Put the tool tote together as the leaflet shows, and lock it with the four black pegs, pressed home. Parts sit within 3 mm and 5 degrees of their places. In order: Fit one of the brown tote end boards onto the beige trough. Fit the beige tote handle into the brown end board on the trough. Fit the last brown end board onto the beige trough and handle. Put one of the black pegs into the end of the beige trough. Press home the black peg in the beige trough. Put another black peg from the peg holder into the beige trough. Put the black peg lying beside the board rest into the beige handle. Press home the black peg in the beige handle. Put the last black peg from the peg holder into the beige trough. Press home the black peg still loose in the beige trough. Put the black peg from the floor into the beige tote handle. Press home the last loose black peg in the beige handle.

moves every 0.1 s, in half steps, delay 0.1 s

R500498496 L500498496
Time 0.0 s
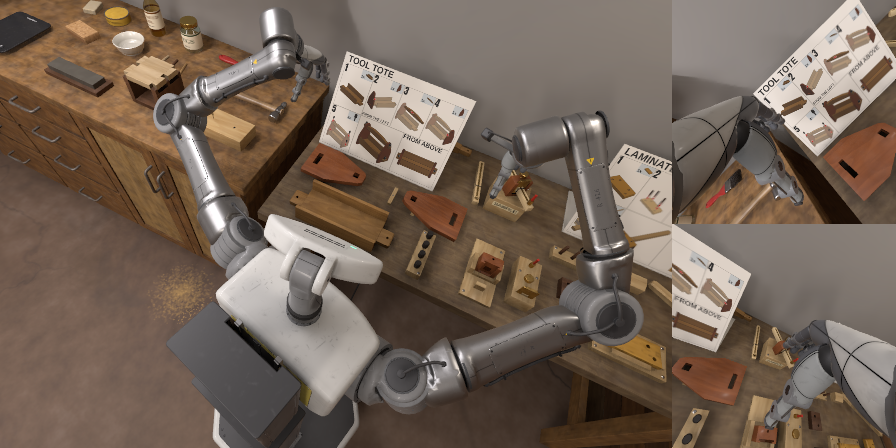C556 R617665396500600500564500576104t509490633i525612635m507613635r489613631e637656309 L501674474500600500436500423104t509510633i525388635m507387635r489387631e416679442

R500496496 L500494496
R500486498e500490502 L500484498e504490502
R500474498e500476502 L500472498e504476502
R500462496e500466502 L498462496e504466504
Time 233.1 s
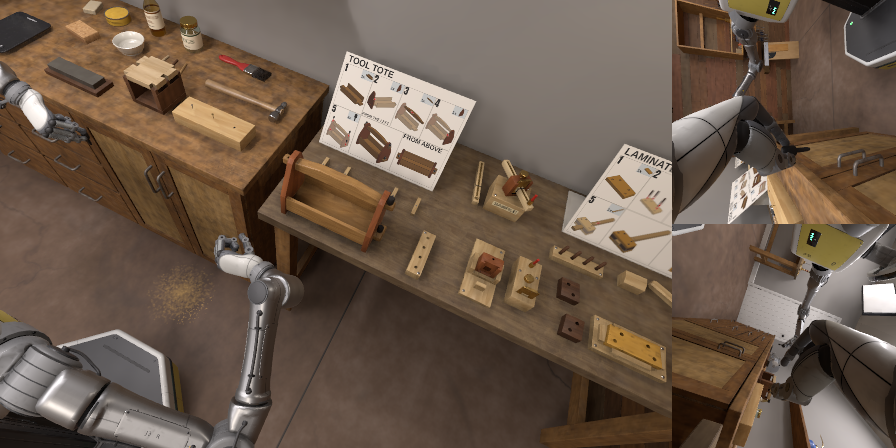C556 R453721378480528594402491482018t515527634i516574635m507547580r489543571e467730256 L338710452563571530459498591005t516465635i517436635m507452572r489455564e225691423

R498458498e500462504 L498458498t499495498e502462502
R498454498e502458504 L498456498t499495498e502458502
R498456498e502460504 L498458498t499495499e502460502
R498460498e502462504 L498460498t499495499e504464502
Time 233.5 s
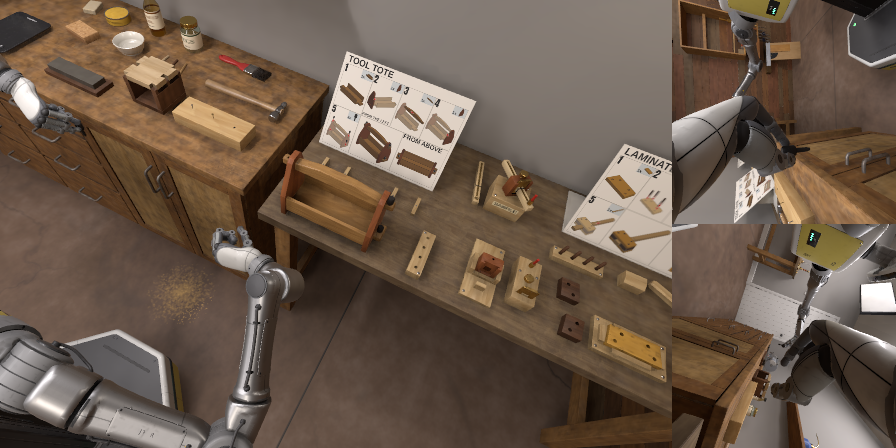C556 R453712378480528594402491482018t515527634i516574635m507547580r489543571e467721256 L338702452563572530459498591005t516465634i517436635m507452572r489455564e225681423

R500462498e502464504 L498462498t499494499e504466502
R500466498e500468504 L498466500t499494499e502468502
R498462498e500464504 L498462498t499494498e504466502
R498458500e502460504 L498458498t499495498e504462502
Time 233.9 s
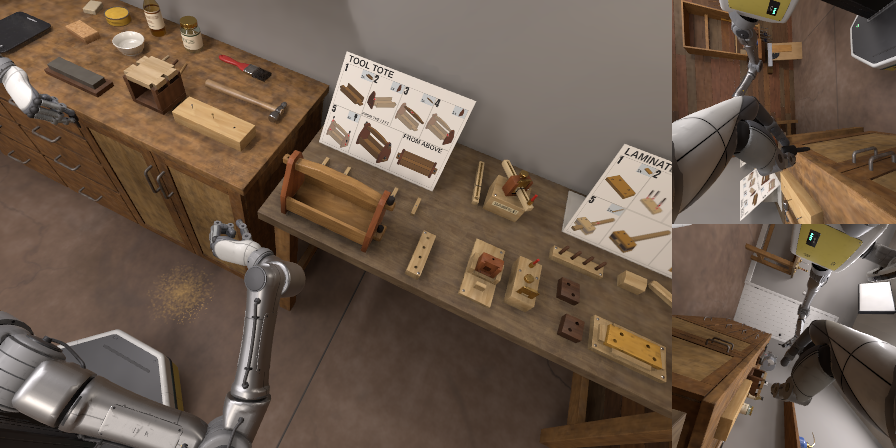C556 R454704378480528594402491482018t515527634i516574635m507547580r489543571e467713256 L337694452563572530459498591005t516465635i517436635m507452572r489455564e225673423

R498460498e502462504 L498460498t499495498e504464502
R498460498e500466504 L498462498t499495499e504466502
R498458498e500462504 L500458498t499495499e504462502
R498458498e502458504 L498458498t499494499e504460502
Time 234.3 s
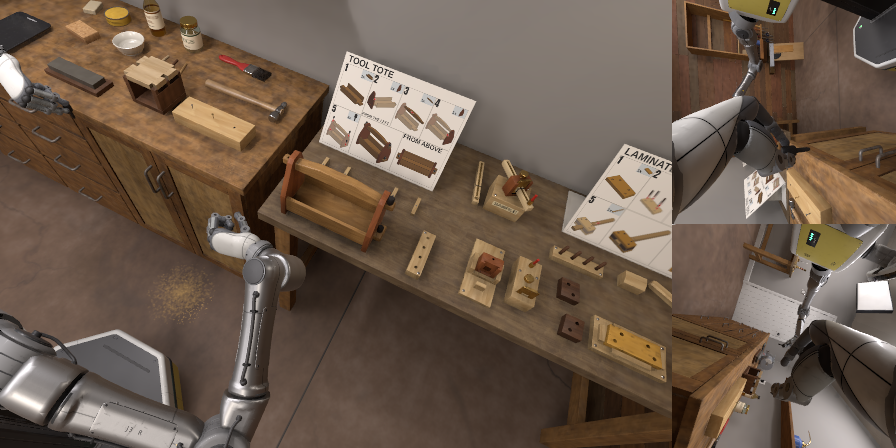C556 R453697378480528594402491482018t515527634i516574635m507547580r489543571e467704256 L337686452563572530459498591005t516465634i517436635m507452572r489455564e225665423

R498462498e502462504 L498462498t499494499e502464502
R498462498e500466504 L498462498t499494499e504466502
R498460500e500462504 L498460500t499495498e504462502
R498462498e500460504 L498462500t499495498e502462502
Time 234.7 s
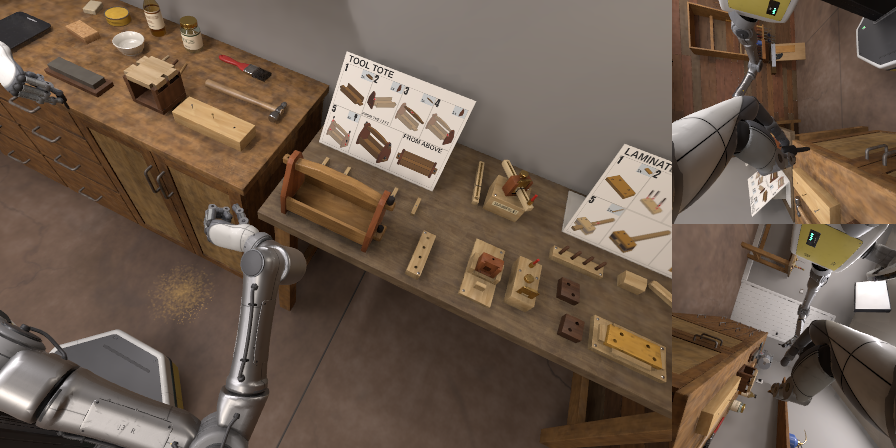C556 R453687378480528594402491482018t515527634i516574635m507547580r489543571e467696256 L338677452563572530459498591005t516465635i517436636m507452572r489455564e225656423

R498468498e500464502 L498468498t499495498e502464502
R498476498e500474504 L498476498t499495499e502474502
R498484498e500488504 L498486498t499495499
Re502496504 Lt499494499
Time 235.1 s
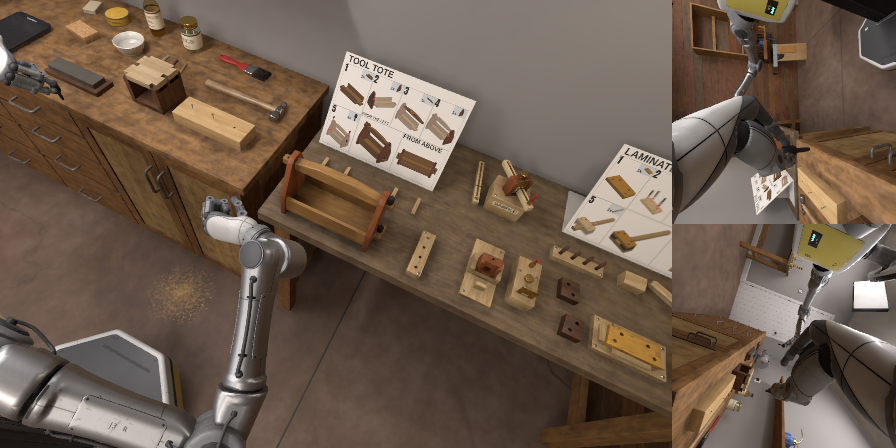C556 R453681378480528594402491482018t515527634i516574635m507547580r489543571e466688256 L338670452563572530459498591005t516465634i517436635m507452572r489455564e225649423

Lt499494499
Lt499494499
Lt499495498
L498496498t499495498
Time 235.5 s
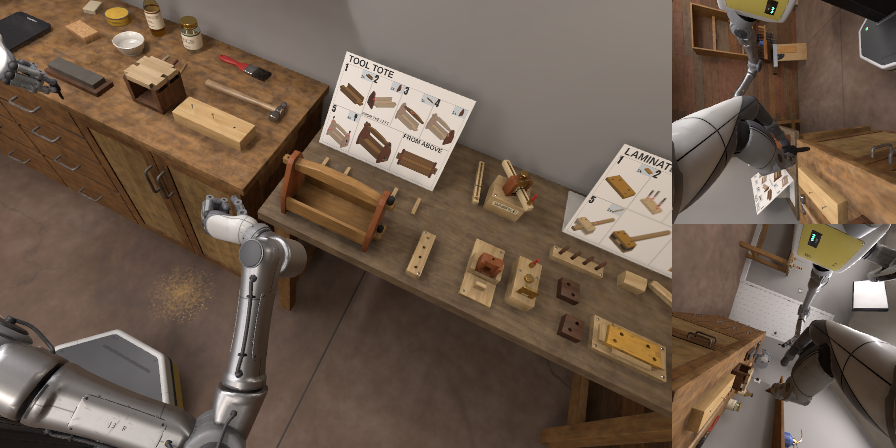C556 R453680378480528594402491482018t515527634i516574635m507547580r489543571e466688256 L338670452563572530459498591005t516465635i517436635m507452572r489455564e225648423

R498498498 Lt499495498 B500499500
Lt499495499 B502495500
Lt499495499 B504488500
Lt499494499 B506481500
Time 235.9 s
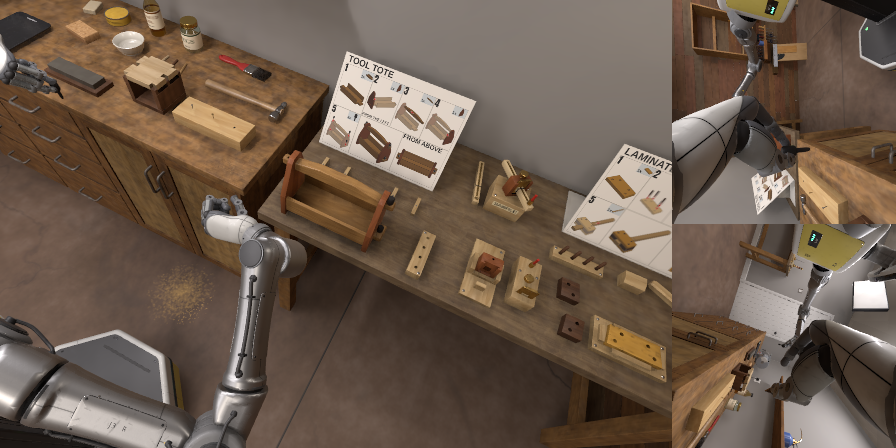C556 R454680378480528594402491482018t515527634i516574635m507547580r489543571e467688256 L338669452563571530459498591005t516465634i517436635m507452572r489455564e226648423

Lt499494499 B508474500
Lt499494499 B510467500
Lt499495498 B511461500
Lt499495498 B513456500
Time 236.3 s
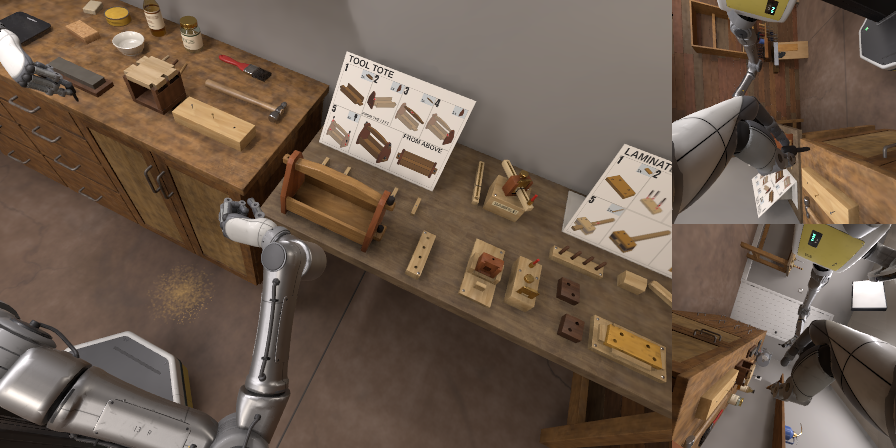C556 R463680376480528594402491482018t515527634i516574635m507547580r489543571e479688254 L347669451563571530459498591005t516465635i517436635m507452572r489455564e238648421

Lt499495498 B515451500
Lt499495499 B516446500
Lt499495499 B517441500
Lt499494499 B519438499
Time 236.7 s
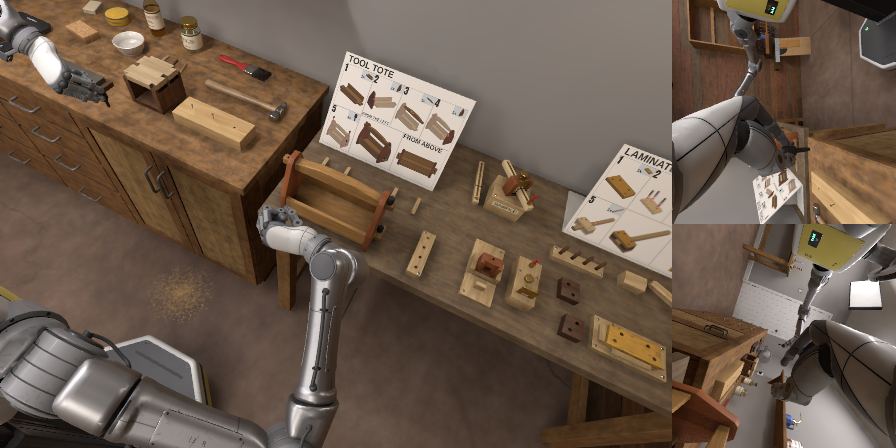C556 R487680372480528594402491482018t515527634i516574635m507547580r489543571e501688250 L371669447563571530459498591005t516465634i517436635m507452572r489455564e259648417

Lt499494499 B520436499
Lt499494499 B520434500
Lt499495498 B520433500
Lt499495498 B520432500
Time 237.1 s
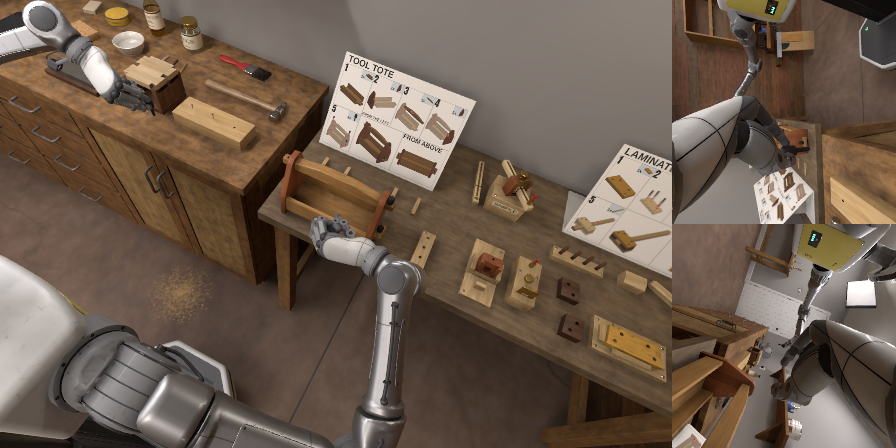C556 R517680367480528594402491482018t515527634i516574635m507547580r489543571e530688245 L401669442563572530459498591005t516465635i517436635m507452572r489455564e289648413

Lt499495498 B520432500
Lt499495499 B520433500
Lt499495499 B520435500
Lt499494499 B519438499
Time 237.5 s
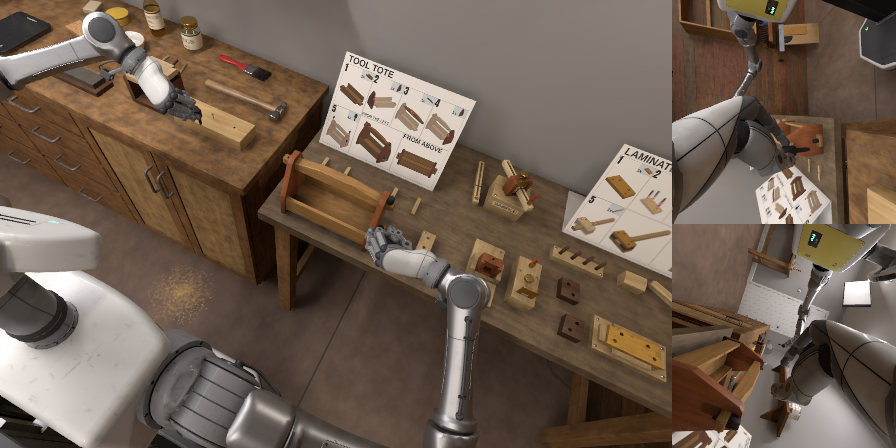C556 R548680362480528594402491482018t515527634i516574635m507547580r489543571e561688240 L432669436563572530459497591005t516465634i517436635m507452572r489455564e320648408

Lt499494499 B518441499
Lt499494499 B517445500
Lt499495498 B515449500
Lt499495498 B513454500
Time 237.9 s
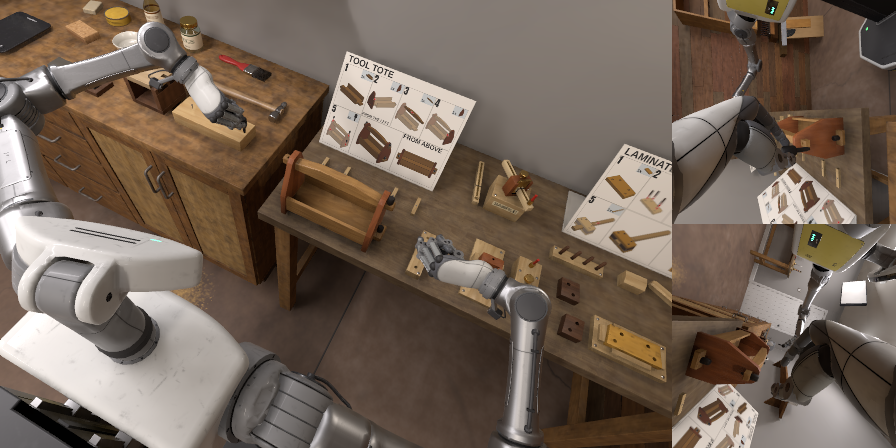C556 R575680357480528594402491482018t515527634i516574635m507547580r489543571e588688236 L460669432563572530459497591005t516465635i517436635m507452572r489455564e347648403

Lt499495498 B512460500
Lt499495499 B511466500
Lt499495499 B509472500
Lt499495499 B506479500
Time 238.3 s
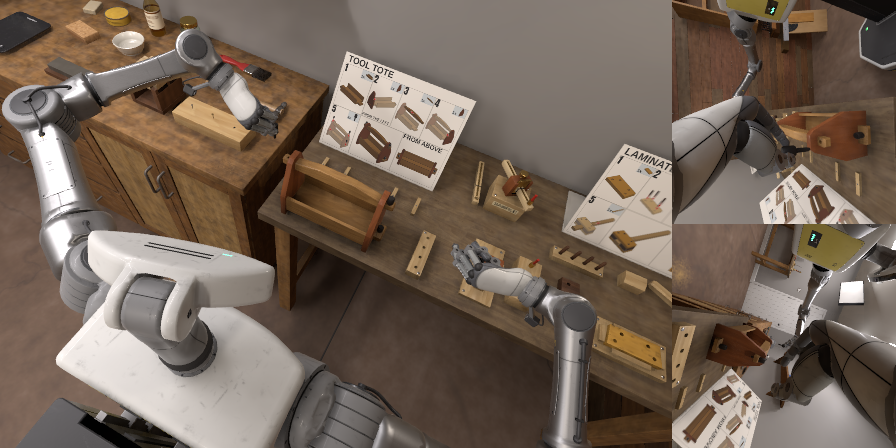C556 R594680354480527594402491482018t515527634i516574635m507547580r489543571e607688232 L478669429563572530459497591005t516465634i517436635m507452572r489455564e365648400

Lt499494499 B504486500
Lt499494499 B502493500
Lt499494498
Lt499495498
